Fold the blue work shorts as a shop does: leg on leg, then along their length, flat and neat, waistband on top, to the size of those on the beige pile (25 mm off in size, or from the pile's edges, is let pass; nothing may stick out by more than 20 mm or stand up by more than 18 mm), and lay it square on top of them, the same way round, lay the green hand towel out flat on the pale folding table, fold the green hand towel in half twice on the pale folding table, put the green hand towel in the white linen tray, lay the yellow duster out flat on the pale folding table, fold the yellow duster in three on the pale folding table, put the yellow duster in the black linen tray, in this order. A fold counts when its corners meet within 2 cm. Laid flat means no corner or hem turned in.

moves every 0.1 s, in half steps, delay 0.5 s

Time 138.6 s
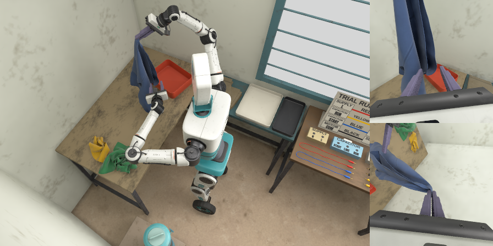C559 R421774555418557497444419481004e525791575 L441852539488533594598487517057e420842409

hold
L500500498500500500486
L500500500
hold
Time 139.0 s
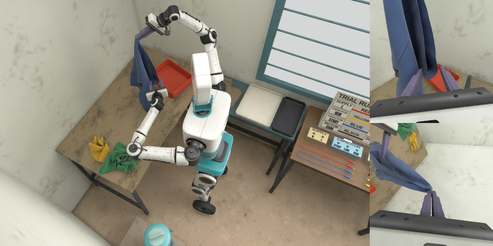C559 R421774556418557497444419481004e525791575 L440856546488533594598488517057e420843414

hold
hold
hold
L500500500500500500490
L500500500500500500490
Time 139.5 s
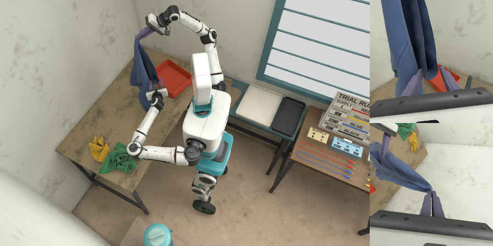C559 R421774555418557496444419481004e525791575 L440856547488533594598488517057e420843414

L500500500500500500496
hold
hold
hold
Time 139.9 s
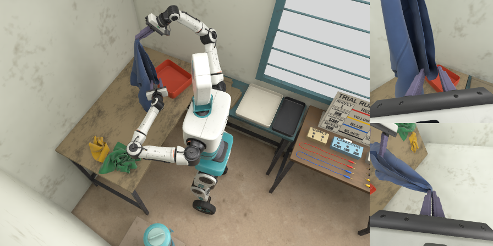C559 R421774555418557497444419481004e525791575 L440856547488533594598488517034e420843414

hold
hold
hold
hold
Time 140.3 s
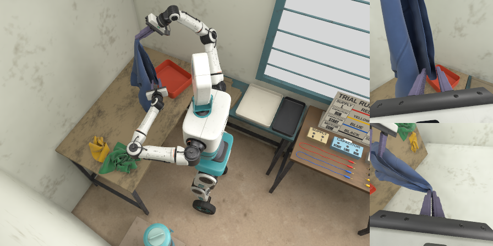C559 R421774555418557497444419481004e525791575 L440856547488533594598488517033e420843414

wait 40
L502498498500500500490
L502498498500500500490
L500500500500500500490
L500500500500500500490
hold
L500500500
hold
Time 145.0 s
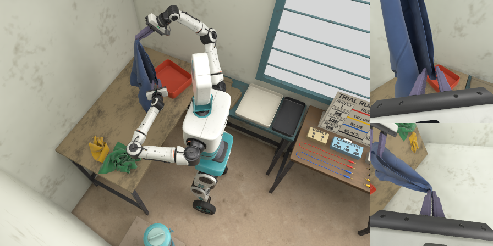C559 R421774555418557496444419481004e525791575 L440855546488533594598488517024e420843414

hold
L500500500500500500493
L502500500500500500493
L502500500500500500495
